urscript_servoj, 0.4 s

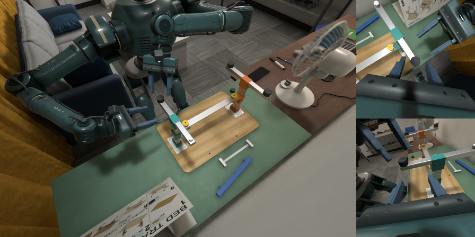R joints 74 77 -79 105 -27 63 -83, 411 -213 211, 1 93 -37, 100 -1 0, 62. L joints 102 4 -79 104 -100 82 56, 378 -137 266, 34 -35 -87, -72 -69 0, 52. Torso joints 357. Base. Camera 763 -289 697, -48 27 -83, 55 84 -4
servoj([1.2927, 1.3507, -1.3864, 1.8360, -0.4775, 1.0909, -1.4489]) # right
rq_move(111) # right
servoj([1.7764, 0.0668, -1.3752, 1.8175, -1.7398, 1.4304, 0.9858]) # left
rq_move(135) # left
set_torso([0.357])
set_base([0.000, 0.000, 0.0000])

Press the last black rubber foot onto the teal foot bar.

servoj([1.2930, 1.3503, -1.3863, 1.8364, -0.4781, 1.0905, -1.4479]) # right
servoj([1.8232, 0.2633, -1.2449, 1.9868, -1.5956, 1.5140, 0.9377]) # left
set_base([0.000, 0.000, 0.0001])
